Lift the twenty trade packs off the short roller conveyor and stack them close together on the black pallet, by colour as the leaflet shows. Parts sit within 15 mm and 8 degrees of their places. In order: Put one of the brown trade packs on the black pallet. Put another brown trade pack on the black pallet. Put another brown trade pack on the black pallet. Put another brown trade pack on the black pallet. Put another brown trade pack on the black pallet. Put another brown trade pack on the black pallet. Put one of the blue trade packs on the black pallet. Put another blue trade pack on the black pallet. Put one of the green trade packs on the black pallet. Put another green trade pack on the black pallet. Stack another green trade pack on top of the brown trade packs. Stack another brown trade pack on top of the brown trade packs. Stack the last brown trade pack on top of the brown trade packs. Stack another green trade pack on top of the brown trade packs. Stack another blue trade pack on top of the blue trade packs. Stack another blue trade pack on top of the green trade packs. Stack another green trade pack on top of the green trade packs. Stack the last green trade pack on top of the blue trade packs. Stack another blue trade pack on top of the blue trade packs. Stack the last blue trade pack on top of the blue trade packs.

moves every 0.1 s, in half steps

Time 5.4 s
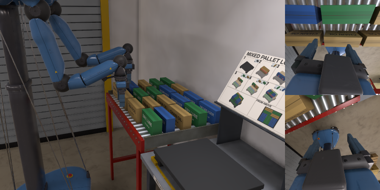C520 R474625571500600500519500402094e399591556 L477625677500600500519500402094e400584664

hold
B501497502
B505491505
B511482511
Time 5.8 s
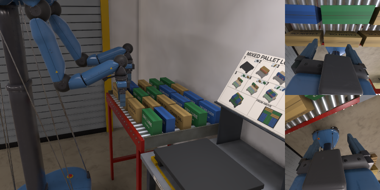C520 R475625570501600500520500402094e400591554 L477625677500600500520500402094e400584663

B517472516
B522464521
B526457525
B529452528
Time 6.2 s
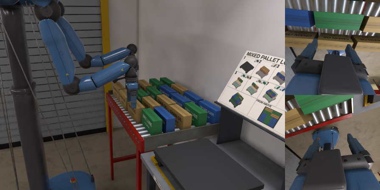C520 R491625564500600500527500404094e415591545 L486625670500600500527500404094e408584653

B531448530
B533446532
B534444533
B534445533
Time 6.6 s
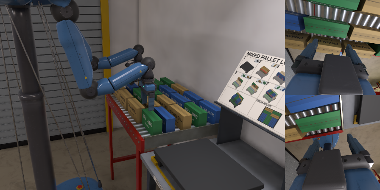C520 R513625557500600500537500407094e440591531 L497625663500600500536500407094e422584638

B533447532
B531450530
B527455527
B523461523
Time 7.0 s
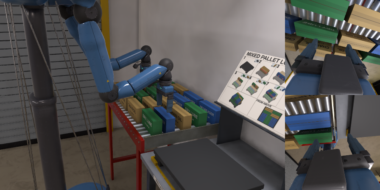C520 R535625553500600500545500411094e464591520 L509625657499600500544500410094e436584626

B518469518
B513477513
B508486508
hold
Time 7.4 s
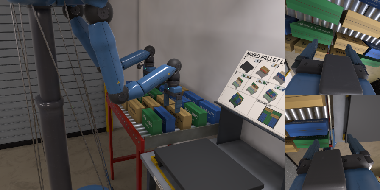C520 R543625552500600500548500412094e475591516 L514625655499600500548500412094e444584620

hold
hold
hold
hold
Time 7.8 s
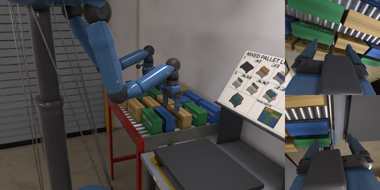C520 R542625553500600500548500412094e475591516 L513625656500600500548500412094e444584620

hold
R501500506500496500500 L497500510500496500500
R496500516500492498500 L487500527500492500500
R493498525502488496500 L475500541500490500500
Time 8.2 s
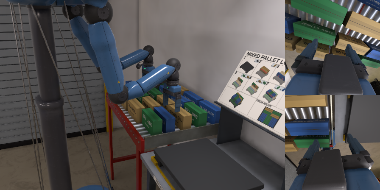C520 R542625555501600500551500414094e475591516 L512625659500600500551500414094e443584621

R492498531502484496500 L468500553500486500500
R492500535503480494500 L461500562500482500500
R491502541505478494497 L456498569500480500500
R491502545507474495500 L447498572500478500500
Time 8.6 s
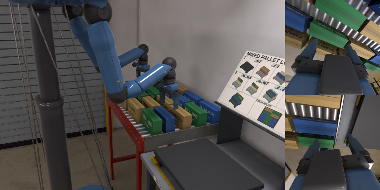C520 R540625564505600504564500423094e475591518 L502625673500600499562500422094e440584626

R490500549507472493496 L441498574500478500500
R488500551507472493500 L437500573502478500500
R488500553507472495500 L435500571502476500500
R488500553507472495500 L432500567500476500500
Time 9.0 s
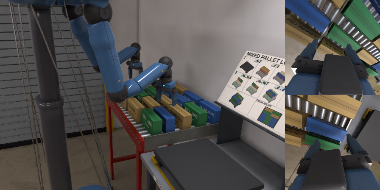C520 R537625575508599510580500439090e474591520 L488625689500600500575500434094e436584631

R488502551507472495500 L428500564500478502500
R486502551508472497500 L425500560500478502500
R486502551508472497503 L423498556502476500500
R486502551509472495500 L419498553502476500500
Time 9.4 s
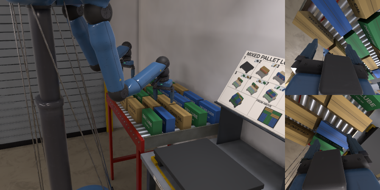C520 R534626586508598517591500458090e475591522 L471625702500600500586500449094e430584636

R484502551508472497497 L418498551500476500500
R482504550508472497500 L416498547500476500500
R482504552508472497496 L415500543502478502500
R482504552508470499500 L411500538502478502500
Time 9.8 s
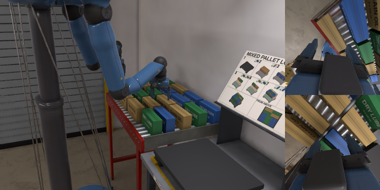C520 R530627598506597525598500479086e475590525 L452625712500600500594500465094e424584639

R484504551508470499500 L410500534500476500500
R482504548510472499500 L408500530500476500500
R480502548510472499500 L406500526500478502500
R480502550510472499503 L405500519500478502500
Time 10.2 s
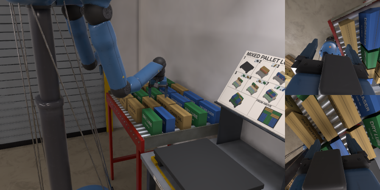C520 R526628609500595532600500501086e477589529 L431625718500600499598500482094e417584641

R480504550508472501497 L405498517500476500500
R480504548508472501500 L406498513500476500500
R480504548510474501496 L408500510502478502500
R481506544508476501500 L415500504502480502500
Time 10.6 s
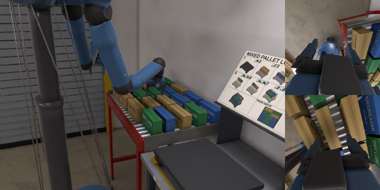C520 R522629620492593537598500522082e479587534 L411625720500600500600500500094e409584642

R484504536506478501493 L421498501500480500500
R486504531506482503500 L432498498500482500500
R487502525506486503500 L444498498500486500500
R490502519504488500500 L456498497500490502500
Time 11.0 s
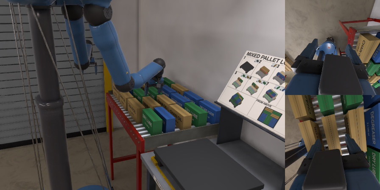C520 R518630627486591539594500535081e481585538 L396625720501600500599499512094e404584642

R492502515504492500500 L468498496500492502500
R495500507502496500503 L482500498
L494500499
R500500500
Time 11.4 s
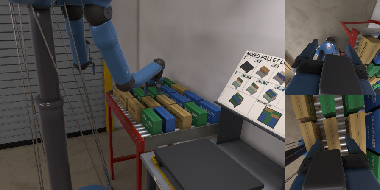C520 R518630628484591539593500537084e481584539 L393625720500600500599500515094e403584642

hold
R500500500500500500496
hold
hold
R500512498500500500506
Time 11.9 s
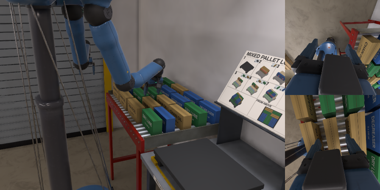C520 R518631628484591539593500537080e481584540 L393625720500600500599500515094e403584642

R498526498
R498538498
R498546496
R500548498
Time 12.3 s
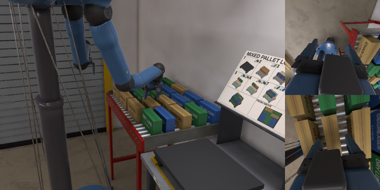C520 R517639628484591539593500538080e481585539 L393625720500600500599500515094e403584642

R500544498
R500536500
R500530500
R500520500
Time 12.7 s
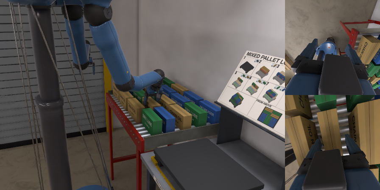C520 R517647628484591539593500538080e481584539 L393625720500600500599500515094e403584642

R500514498
hold
R500502500
R500500500500500502460
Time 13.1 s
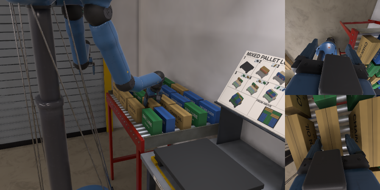C520 R518649628484591539593500538080e482584540 L393625720500600500599500515094e403584642

R498500500500500502460
R500498500500500500460
hold
R500500500500500500460
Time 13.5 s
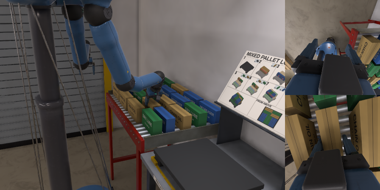C520 R517649628484591539593500538060e482584540 L393625720500600500599500515094e403584642

R500500500500500500460
R500500500500500500490
R500500500500500500490
R500500500500500500490
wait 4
R500500500500500500514
R500500500500500500507
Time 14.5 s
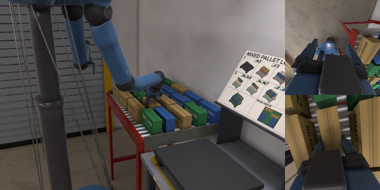C520 R517649628484591539593500538059e482584540 L393625720500600500599500515094e403584642

hold
hold
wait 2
R498498500
R498494500
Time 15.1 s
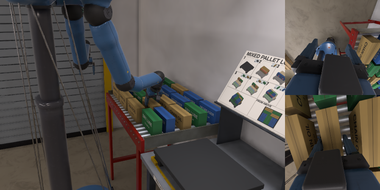C520 R517649628484591539593500538066e482584540 L393625720500600500599500515094e403584642

R500492498
R500490500
hold
R500498500
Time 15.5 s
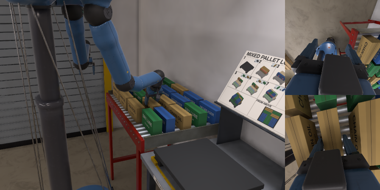C520 R517648628484591539593500538066e481584539 L393625720500600500599500515094e403584642

R500498498500500500460
R500498500500500500460
R500500500500500500460
R500500500500500500460
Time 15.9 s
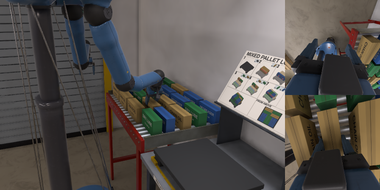C520 R517647628484591539593500538055e481584539 L393625720500600500599500515094e403584642

R500500500500500500490
R500500500500500500490
R500500500500500500490
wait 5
R500492500
R500482500
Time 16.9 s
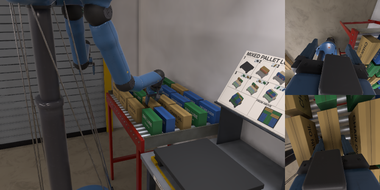C520 R517647628484591539593500537055e481584539 L393625720500600500599500515094e403584642

R500466500
R500456500
R498442498
R498428498
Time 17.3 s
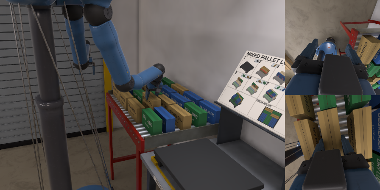C520 R517636627484591539593500537055e481585539 L393625720500600500599500515094e403584642

R500418500
R502414498
R510414483502504500500
R520422462502510500500
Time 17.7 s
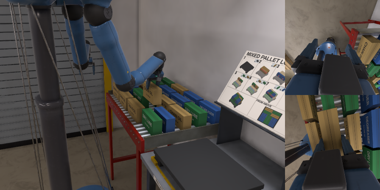C520 R519618625485590540594500535055e482584539 L393625720500600500599500515094e403584642

R531446437500516500500
R542470418500522500500
R544488410500524500500
R544496410500524500500
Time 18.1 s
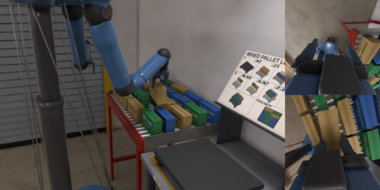C520 R528612607492591542598500520055e481588531 L393625720500600500599500515094e403584642

R544498410500524500500
R545496408500524500500
R543498408500524500500
R542500410500524500500
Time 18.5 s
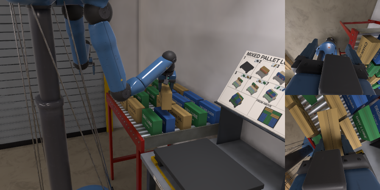C520 R538612588499590543600500502055e478590521 L393625720500600500599500515094e403584642

R544500410500524500500
R545500408500524500500
R545498408500524500500
R545500408498524500500
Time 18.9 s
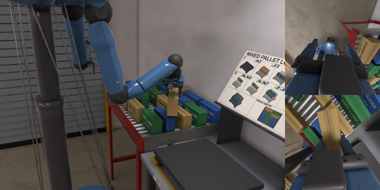C520 R548613568506590542599501483055e476591515 L393625720500600500599500515094e403584642

R545500408498526500500
R545502408500526500500
R547502409500524500500
R547502409500524500500
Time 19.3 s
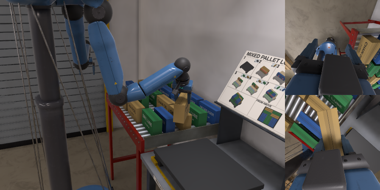C520 R558613548514590540594501465055e477592511 L393625720500600500599500515094e403584642

R545502406500524498500
R545502406498524498500
R543502408498524500500
R543502408500526500500
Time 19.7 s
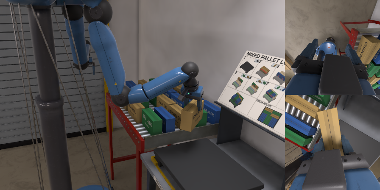C520 R568614528521591537586501449055e480591507 L393625720500600500599500515094e403584642

R545504406500526500500
R547504407498524500500
R545504406498524500500
R543504408500524498500
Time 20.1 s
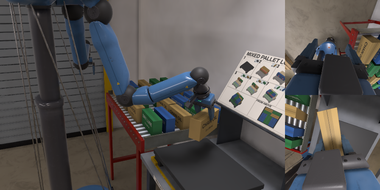C520 R578616507528591532575501434055e486589503 L393625720500600500599500515094e403584642

R543504408500524498500
R542506410500524500500
R542506410500524500500
R543504408498524500500
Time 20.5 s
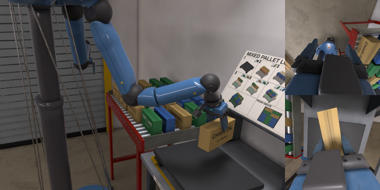C520 R588618488533590527562501421055e494586496 L393625720500600500599500515094e403584642

R543506406498524500500
R543510408500524500500
R540516414500524498500
R535520419498522498500
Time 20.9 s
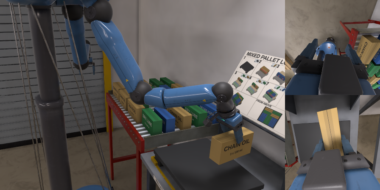C520 R598622468537590520547501411055e502580489 L393625719500600500599500515094e403584642

R530526431498518500500
R525530442500514500500
R517538458500510500500
R511542473498508500500
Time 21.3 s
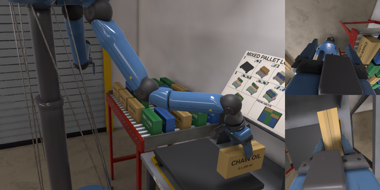C520 R603630456539591517538501407055e508575483 L393625719500600500599500515094e403584642

R505538489
R500532498
R498526502
R498518502
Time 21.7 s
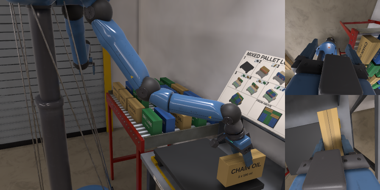C520 R603638455539591515537500407055e509574482 L393625720500600500599500515094e403584642

R498506502
R498500502
hold
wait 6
R498502502
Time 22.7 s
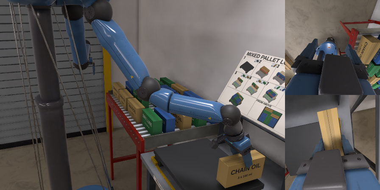C520 R603639456539591515537500407055e509574482 L393625720500600500599500515094e403584642

R498512504
R500518504502500498500
R500516504
R500512504
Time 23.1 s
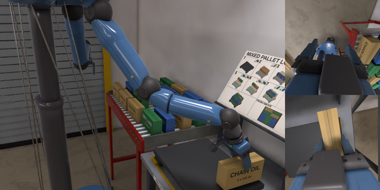C520 R603643456540590516537501407055e509574482 L393625720500600500599500515094e403584642

R498512504
R500508502
R498504502
R498502502
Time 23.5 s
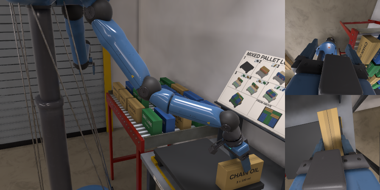C520 R603645457539590516537500407055e510574482 L393625720500600500599500515094e403584642

hold
hold
R500504502502502500514
R500504502502502500511
hold
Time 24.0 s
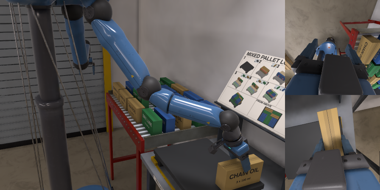C520 R603645457540590516536500407055e510573482 L393625720500600500599500515094e403584642

hold
hold
R500498498500500500500
R500494500
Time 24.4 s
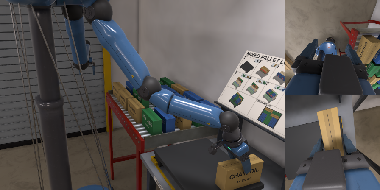C520 R603646457539591516536501407066e510574482 L393625720500600500599500515094e403584642

R500488500
R498480500
R500472500
R500466500
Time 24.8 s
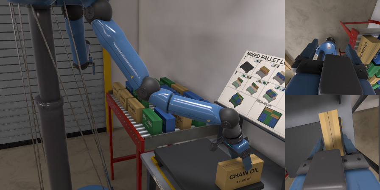C520 R603641457539590516536501407066e509574482 L393625720500600500599500515094e403584642

R500464500
R500468500
R500474500
R500482500
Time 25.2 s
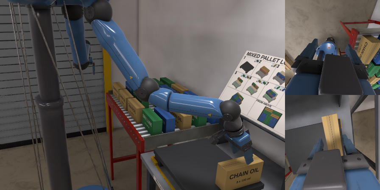C520 R603634457539590516536501407066e508575483 L393625720500600500599500515094e403584642

hold
hold
hold
hold
R493494511500496500510
